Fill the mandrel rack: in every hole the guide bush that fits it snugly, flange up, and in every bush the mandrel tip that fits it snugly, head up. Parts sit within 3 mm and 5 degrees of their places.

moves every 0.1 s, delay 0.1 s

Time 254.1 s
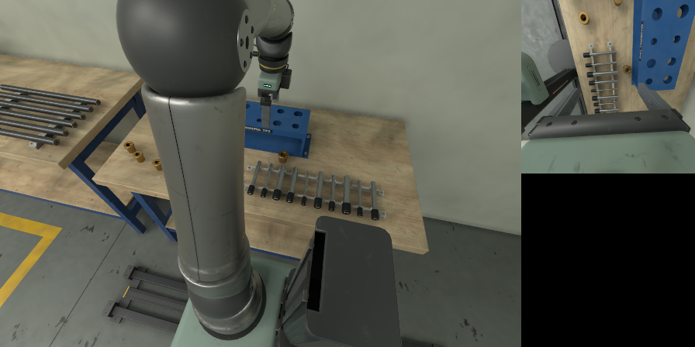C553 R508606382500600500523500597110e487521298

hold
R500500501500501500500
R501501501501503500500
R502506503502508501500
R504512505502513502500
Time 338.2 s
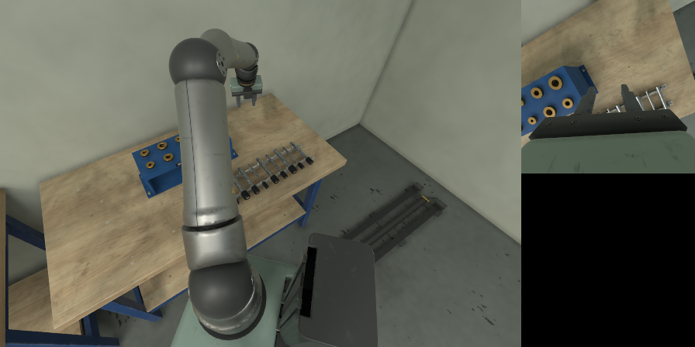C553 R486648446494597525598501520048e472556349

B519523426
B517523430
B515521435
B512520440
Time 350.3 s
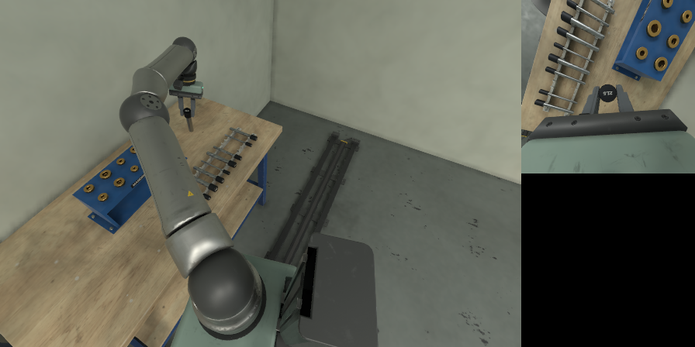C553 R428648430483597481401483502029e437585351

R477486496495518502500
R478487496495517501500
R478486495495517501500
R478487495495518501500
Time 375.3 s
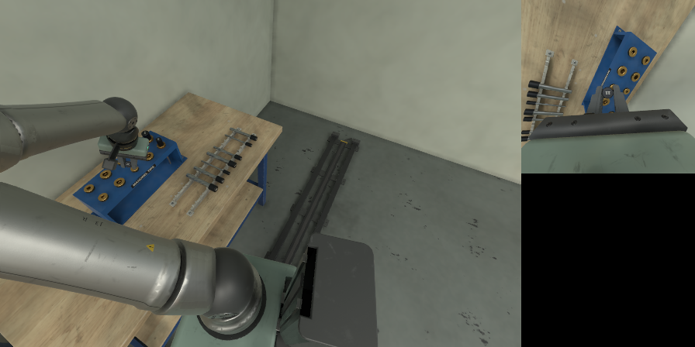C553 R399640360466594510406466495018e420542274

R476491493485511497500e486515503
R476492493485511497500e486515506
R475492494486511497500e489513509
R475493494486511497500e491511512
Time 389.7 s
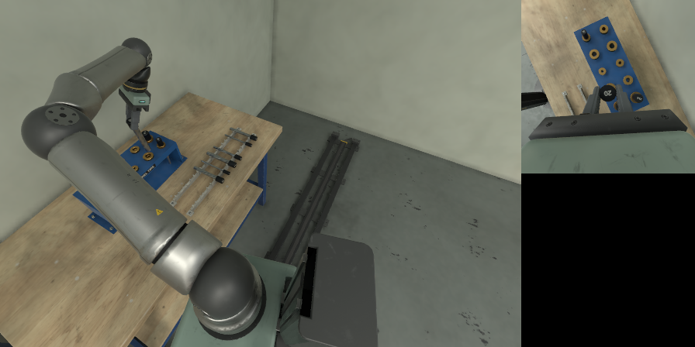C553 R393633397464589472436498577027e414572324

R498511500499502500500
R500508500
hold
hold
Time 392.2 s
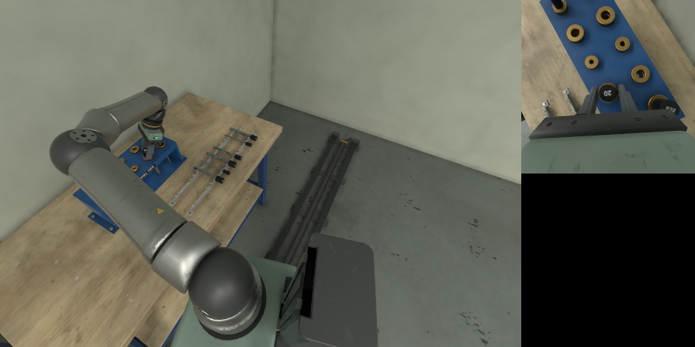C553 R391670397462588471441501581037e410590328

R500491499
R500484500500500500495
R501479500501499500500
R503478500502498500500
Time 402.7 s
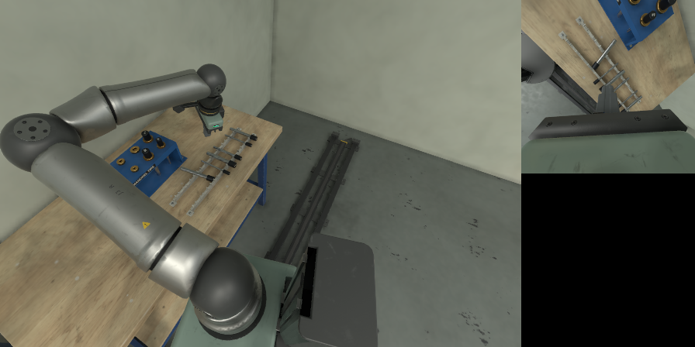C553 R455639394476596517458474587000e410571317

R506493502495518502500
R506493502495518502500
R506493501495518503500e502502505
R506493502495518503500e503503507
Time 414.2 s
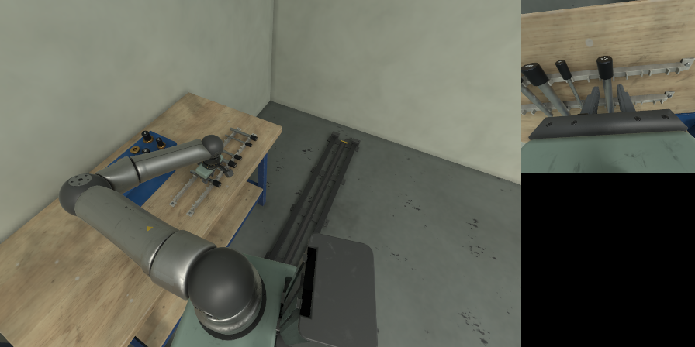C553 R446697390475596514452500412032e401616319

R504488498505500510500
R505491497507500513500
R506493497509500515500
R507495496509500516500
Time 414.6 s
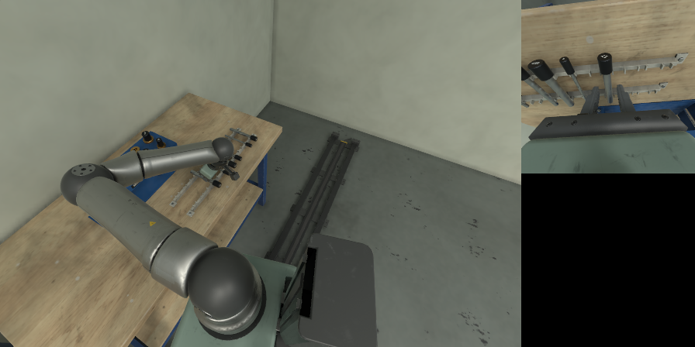C553 R448692389460589522452500412032e403611323

R507496496509500517500
R507497496509500517500e519503525
R507498496509500516500
R507499496509500516500
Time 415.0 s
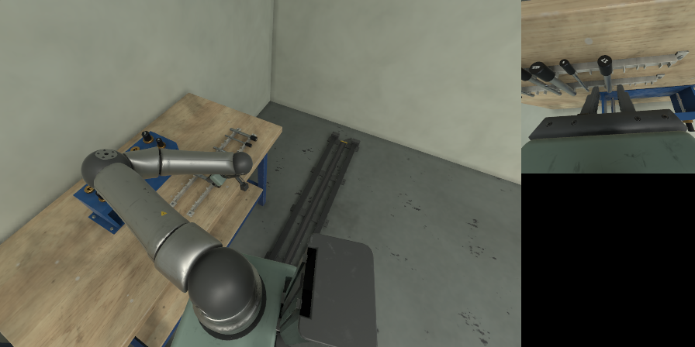C553 R451691387440572533452500412032e410610333

R508499496509499516500e531499531
R508499496508499515500e532496530
R506500497506500512500e529498524
R503505497504500508500e523498518
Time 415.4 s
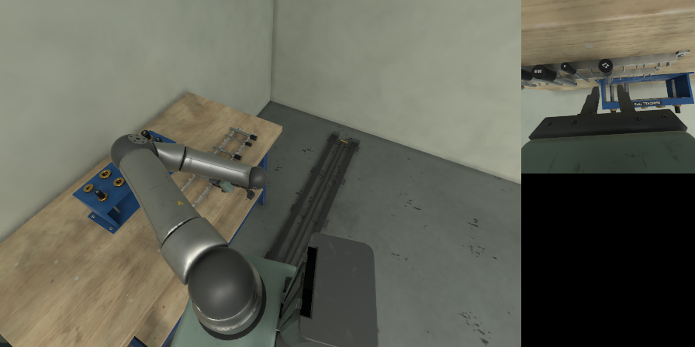C553 R454689386425552541452500412032e422609345

R501511499e516499512
R500510500e509501506
R500505500e503501502
Re500501500
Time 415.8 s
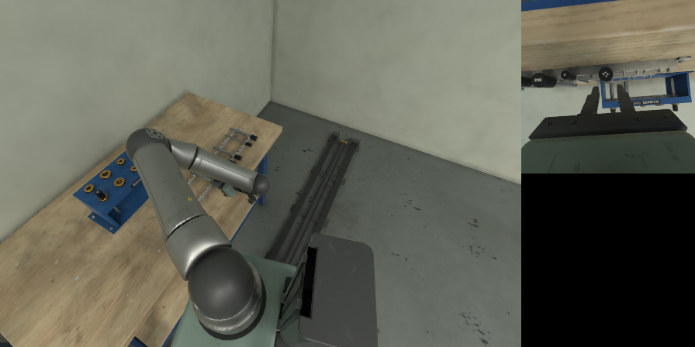C553 R455693385423547542452500412032e429610351

hold
hold
R498507501
R496514502
R497516502
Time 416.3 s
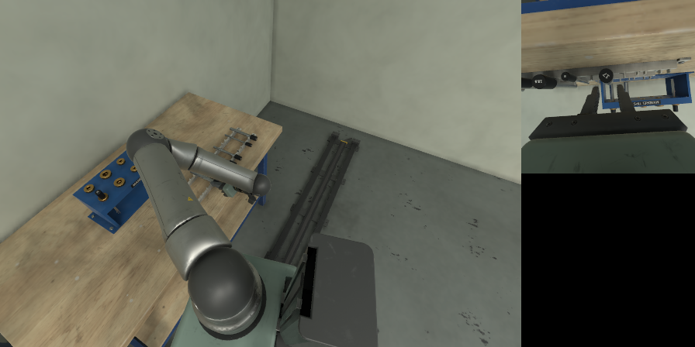C553 R454694385423547542452500412032e429611351

R500515501
R500510500
R500505500
hold
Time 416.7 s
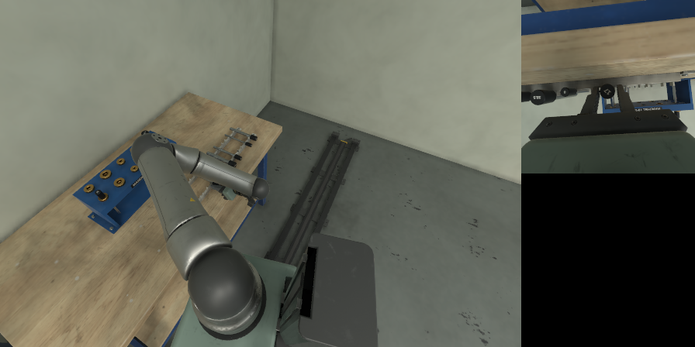C553 R454700386423547542452500412032e430615352

R500501500
R500500500500500501468
hold
R500500500500500500500
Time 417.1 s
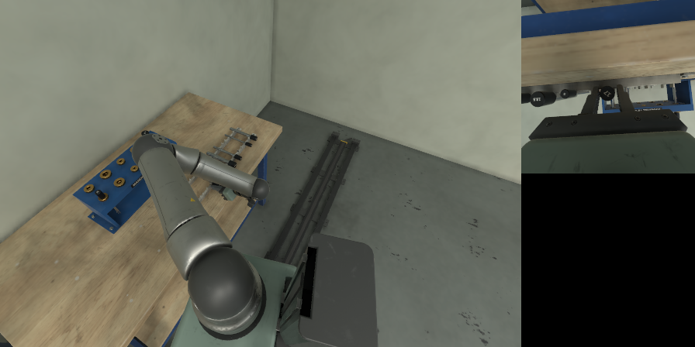C553 R454701386422547542452500412024e430615352

hold
hold
R500497500499500497500
R500493500497500494500
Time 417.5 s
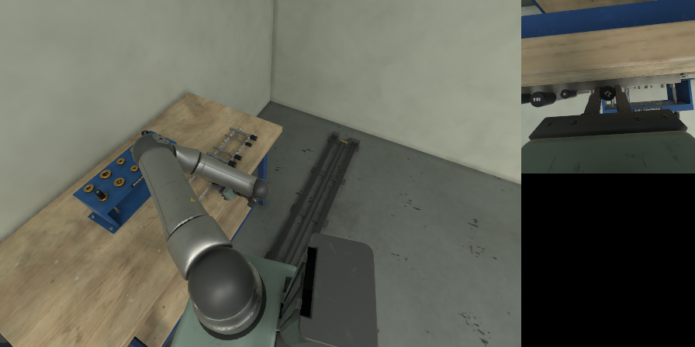C553 R454701386422547542452500412024e430615352

R499488501494500490500
R497485502492500487500
R496482502492500485500
R496480502492500484500
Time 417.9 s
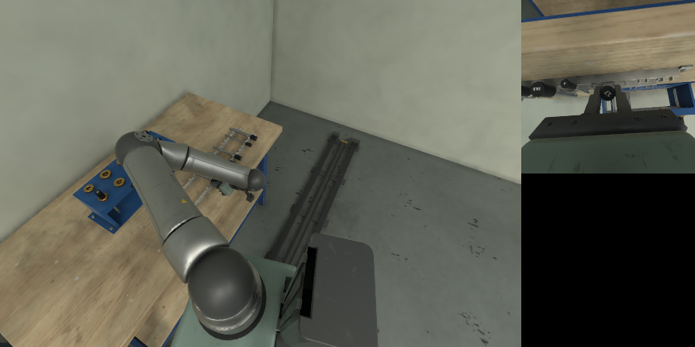C553 R453696386431562537452499412024e423608346

R495475503492500484500
R492469504491500485500
R489462503490502487500
R486458502490505489500e480471463
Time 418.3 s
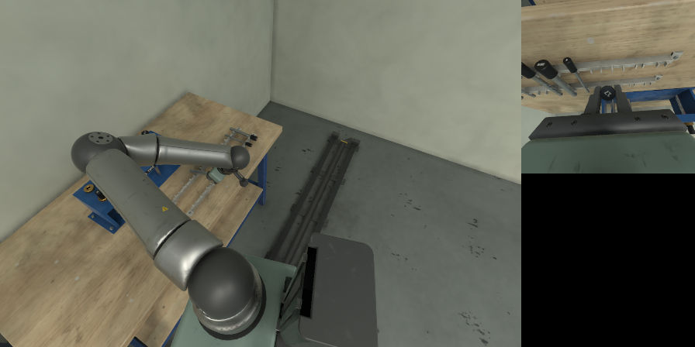C553 R451686387449582527452500412024e411596332

R482461498490509493500
R478466495490513497500
R476470494490515498500
R475472494490516499500
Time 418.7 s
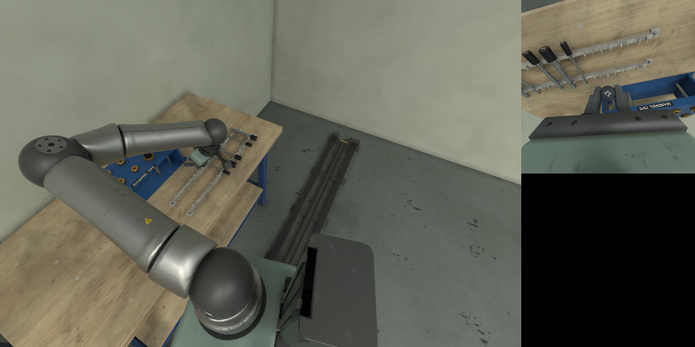C553 R443670386463591519440492420024e404583317

R476473494490516499500e494486474
R477472494490515499500e495488476
R476472493490515499500e496490478
R476473493490516499500
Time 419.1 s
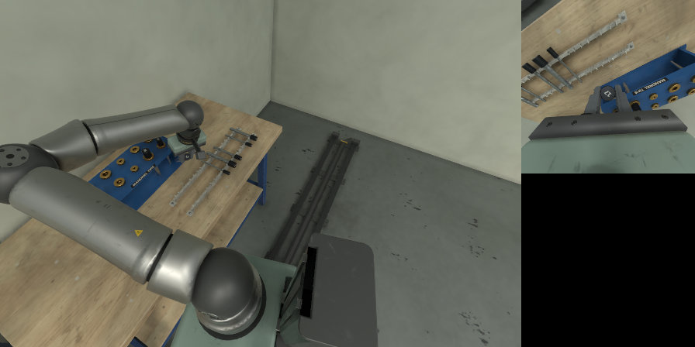C553 R433658384470595512423484439024e402577305

R476474493490516499500
R476476494490516500500
R476479494490516499500
R475482493490515499500
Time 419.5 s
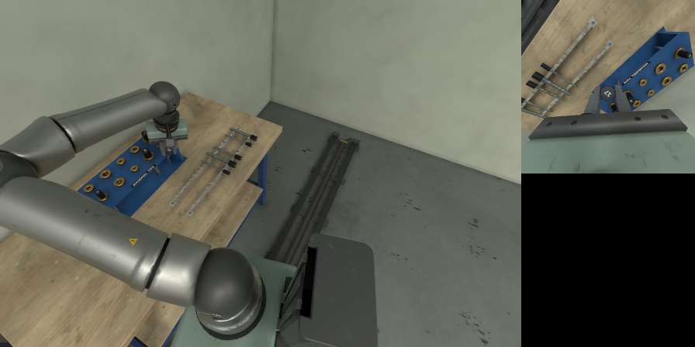C553 R422646381474596504410478462024e401573297

R475486493490515499500e497501493
R476488493490516499500e497503495
R476491493490516499500
R475491493490516499500
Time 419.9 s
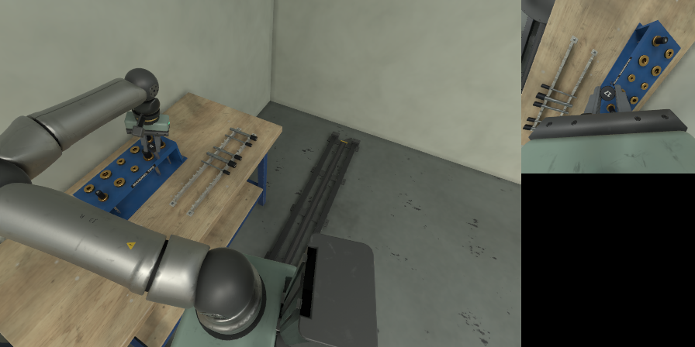C553 R412640377477597495404476488024e400573294

R475491493490515499500
R475492493490515499500
R476493493490516499500
R476493493490516499500e499503502
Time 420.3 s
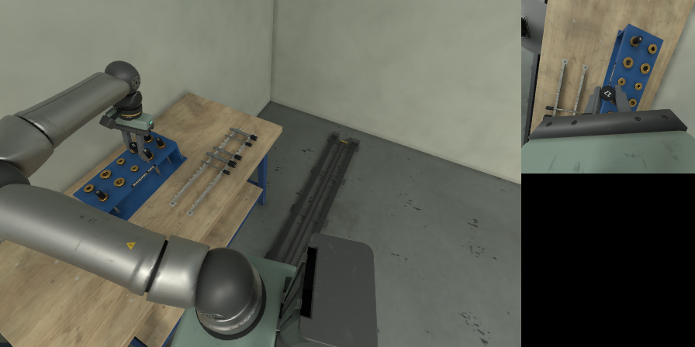C553 R401637374477596485403479515024e400573294

R475494493490515499500e500501502
R475496493490516499500e505491503
R475496493490516499500e506489503
R475496493490515499500e506490504
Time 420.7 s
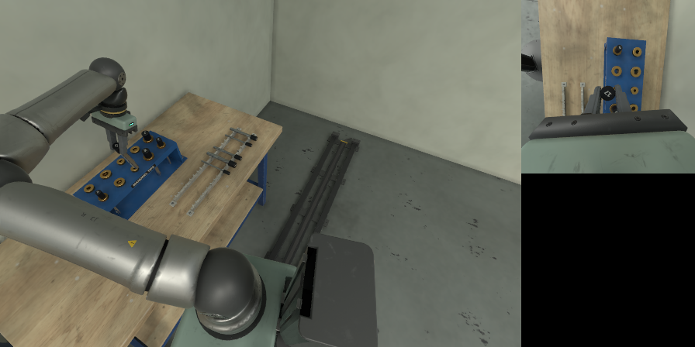C553 R391635371475594477409485537024e401572295

R475497493490515498500e507490505
R476496494490515498500e505494504
R480498495492513499500
R485502496494510500500
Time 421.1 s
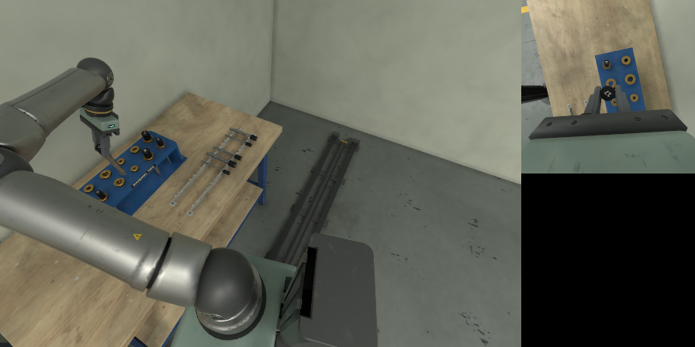C553 R379633368470590468422496562024e403569297

R492508498
R498511500
R500508500500500500500
hold
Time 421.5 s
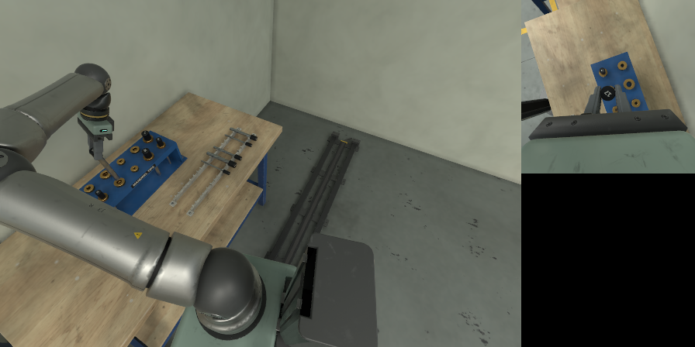C553 R374637367468588466427500569024e402570298

hold
hold
R500502500
R499506499
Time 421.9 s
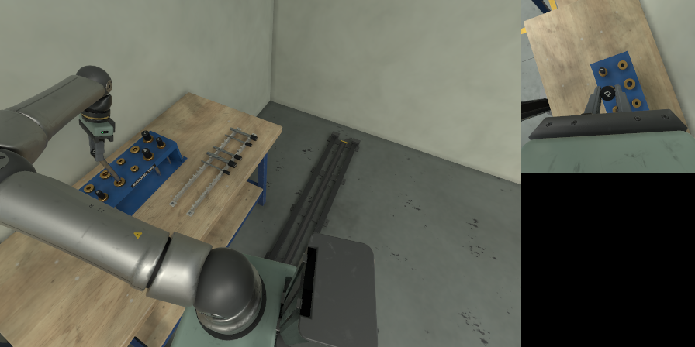C553 R374638366468588466427500569024e402571298

R499508499
R500509500
R501513500
R501520500
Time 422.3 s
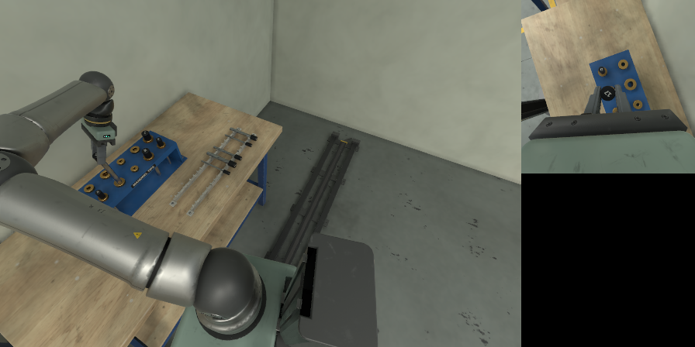C553 R374642366468588466427500569024e401572298

R500530500e493517503
R500538500e492522504
R500541500e493522505
R501538500e494521506
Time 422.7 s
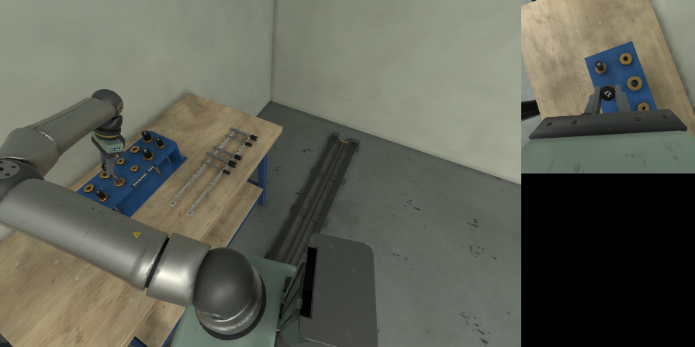C553 R374656366468588466427500569024e399579299

R500531500
R500522500
R500512500
R501505500
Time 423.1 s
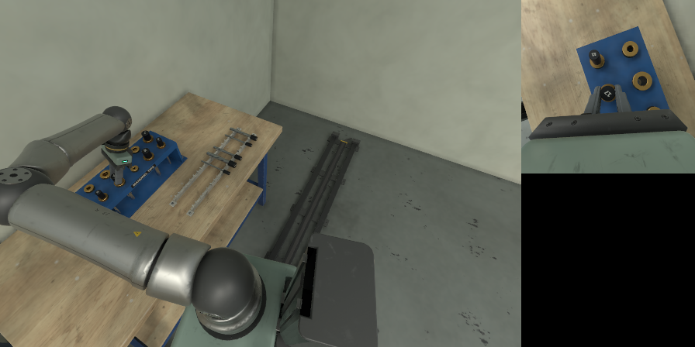C553 R374669366468588466427500569024e397587301

hold
R500500500
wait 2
R500501500500500500510
hold
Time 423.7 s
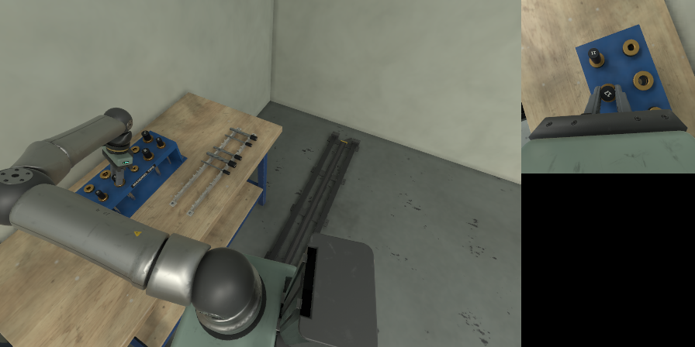C553 R374670366468588466427500569024e396587301

R500499500
R500492500
R500484500500500500494
R502478501501500500500
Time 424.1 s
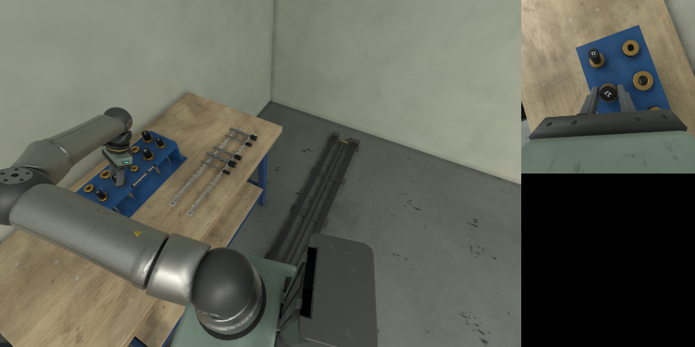C553 R374669366468588466427500569034e397586301

R506478502502498500500
R512484504506495501500
R519492507510492502500
R524497509513489502500e498498491
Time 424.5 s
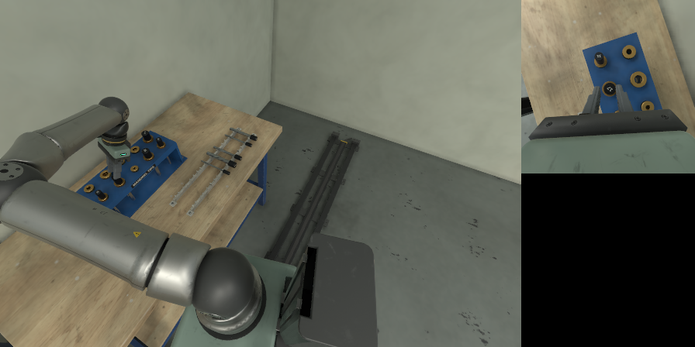C553 R377660367468590469425496566028e398581299

R527502511514488502500
R526506511515488502500
R527508511515489502500
R527510510515489502500
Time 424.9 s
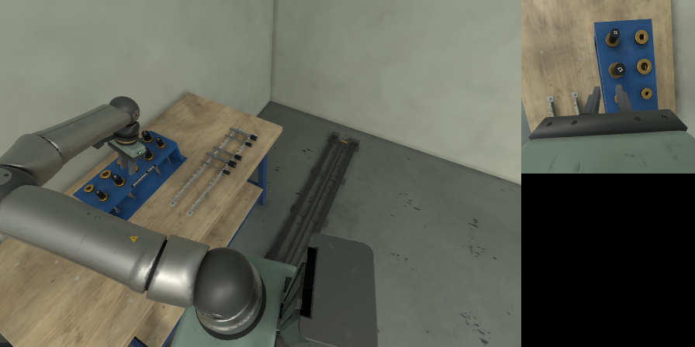C553 R388660372469593483415481550028e397580296

R527511511515488502500
R527512511514488501500e498506500
R527512511514489501500e498507502
R526511511515489502500e499506504
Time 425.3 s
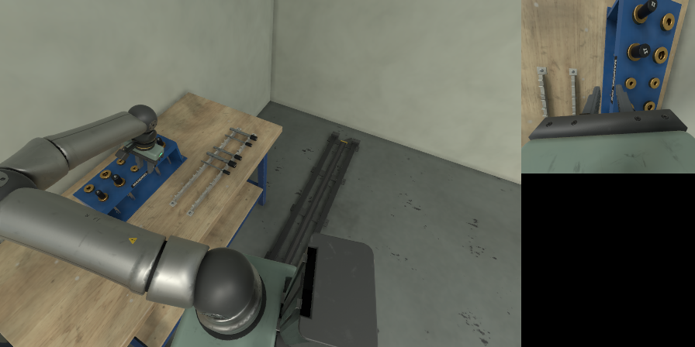C553 R400665377467595498409469529028e397580295

R526511510515488502500e499506505
R526512510515488502500e500508509
R526511511515488502500e501508512
R526511511515488502500e501510514
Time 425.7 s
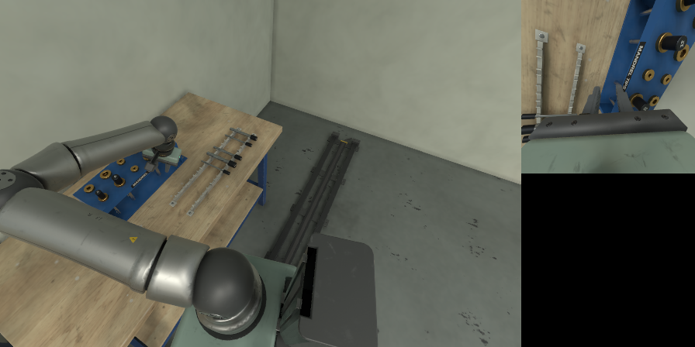C553 R411670381463592513407462504028e397583298

R526511510514489502500e501513516
R526511510514489502500e502516519
R526510510515488503500e504518523
R526510510515488503500e506521526
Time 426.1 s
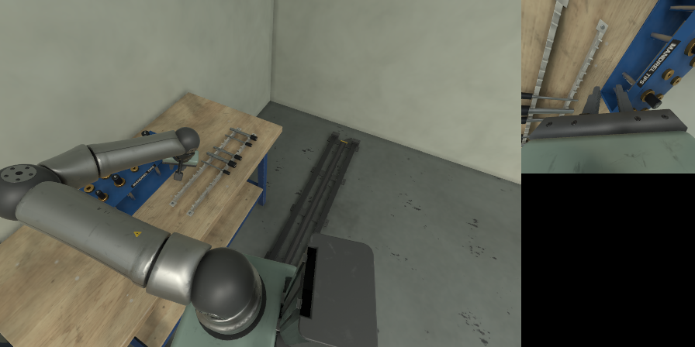C553 R423675386457586526410461480028e397589305

R525511510515488502500
R525511510515488502500
R525510510514488502500
R526510509514489502500
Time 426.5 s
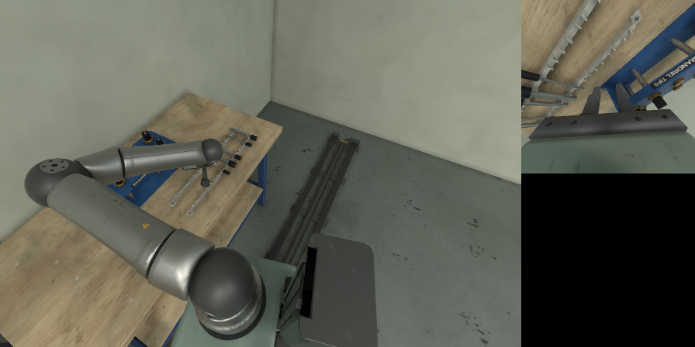C553 R434680391448577536418465455028e400598317

R525510509515489503500
R525510509515488503500
R526510509515488502500e526522534
R526510508514488502500e532508537
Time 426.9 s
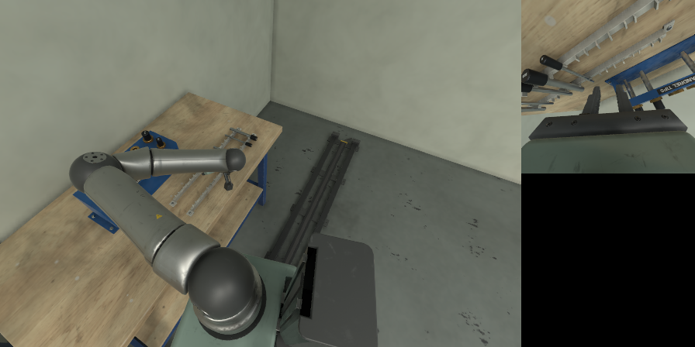C553 R445684395438567542429475435028e408609331

R526509508514488503500e538502539
R525509509515488503500e541501538
R524510508514489502500e542502534
R521510506512491502500e538502527
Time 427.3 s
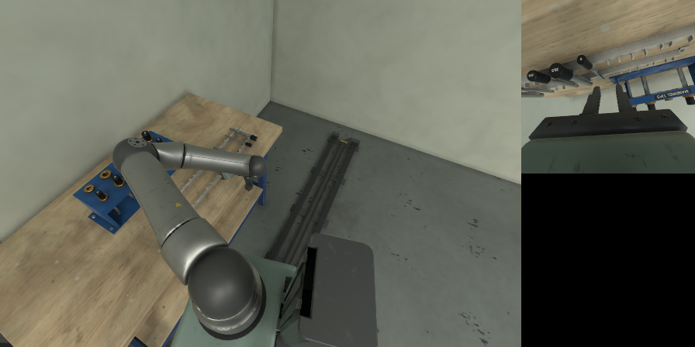C553 R456689398428554543443489419028e424613347

R516510504509493501500e531502520
R508512503e523499513
R502513501501499500500e513500508
R500508500
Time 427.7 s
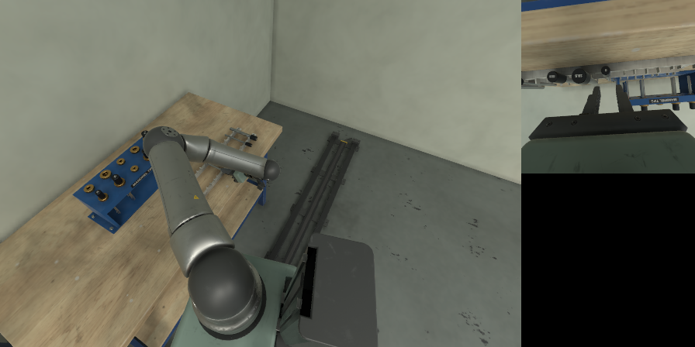C553 R463693401423547543451500413028e438613356

hold
hold
R498505501500500500495
R496511502
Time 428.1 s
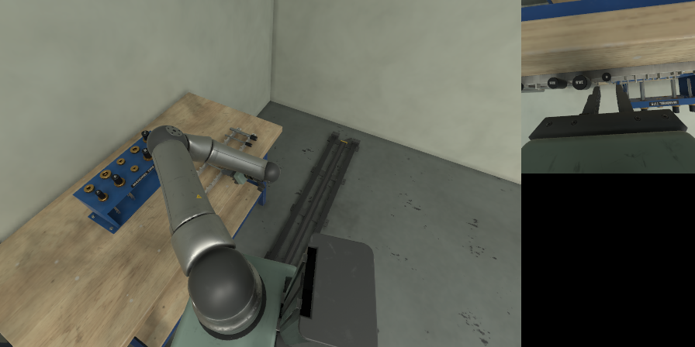C553 R463695401423547543452500412028e439613357

R497514502
R499514501
R500510500
R500506500
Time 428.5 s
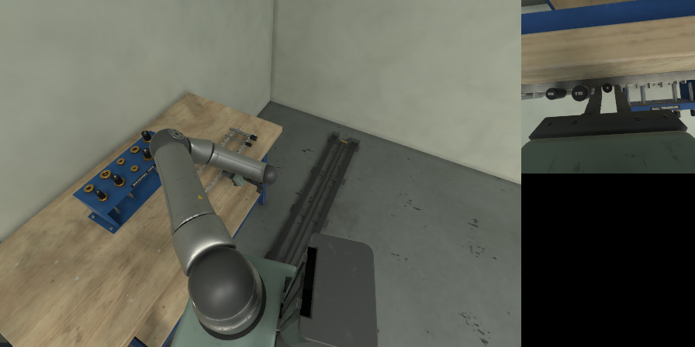C553 R462701401423547543452500412023e440616357

hold
hold
R500500499500499500477
hold
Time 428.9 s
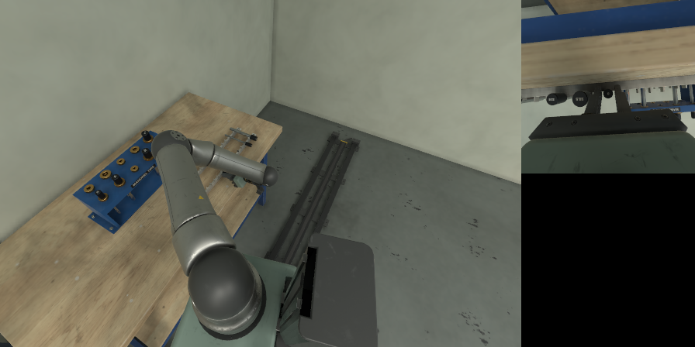C553 R462702401423547543452500412023e440618357

R500500500
hold
R500498500
R500492500
R499485500499501500500
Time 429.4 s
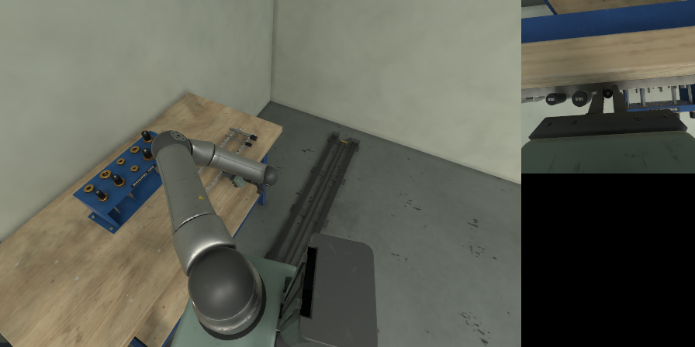C553 R462702401422547542452500412015e440618357

R495479500497503500500
R491475499494505500500
R484470497490508499500
R480466497487511498500
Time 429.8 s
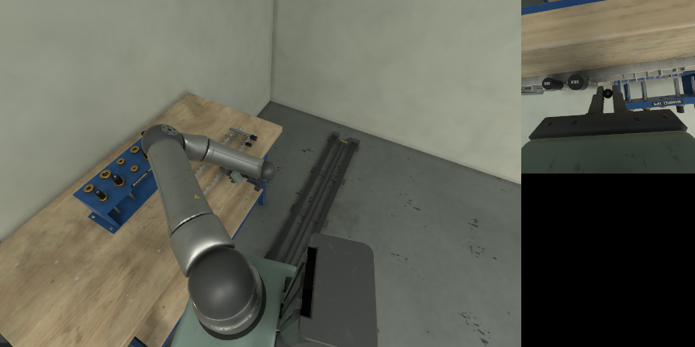C553 R460693401424549543449496414015e436609355

R478464497486512498500
R478464496486512499500
R478464496486511499500
R478464496486511499500
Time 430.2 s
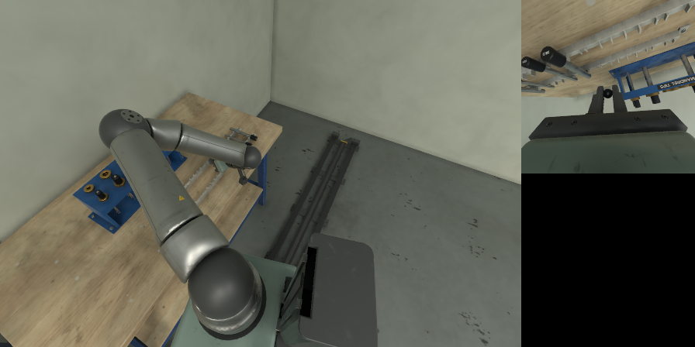C553 R451678399434560544434481427015e425588343

R479464496485512498500e483459460
R478465496485512498500e486463459
R477467496486512499500e491466460
R478469496486512499500e494470463
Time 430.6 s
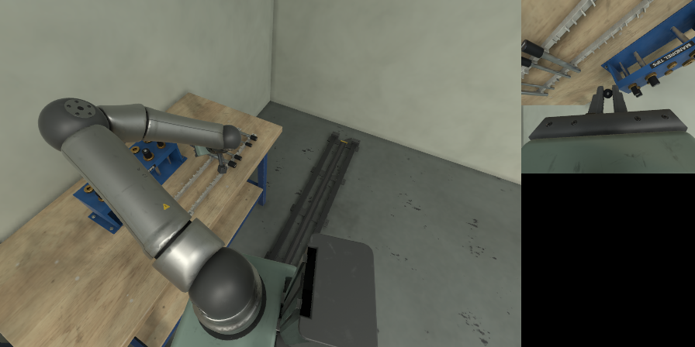C553 R441663397443572540422468446015e418570326

R478471495486512499500
R478475495486512498500
R478477495486512498500
R478477495486512499500
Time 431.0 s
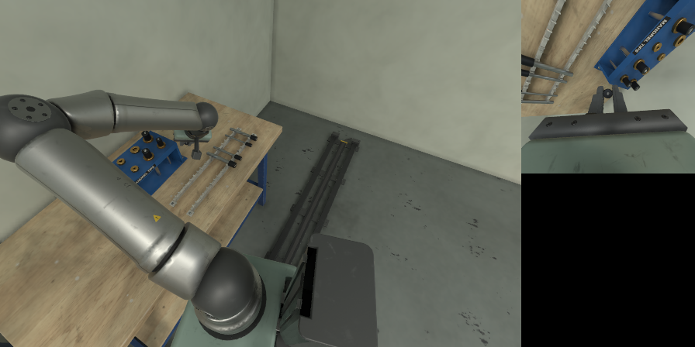C553 R432650395452581533413461469015e415558311

R478477495486512499500e496494480
R477477494485512499500e495498484
R476479494485512499500
R478481494486512499500
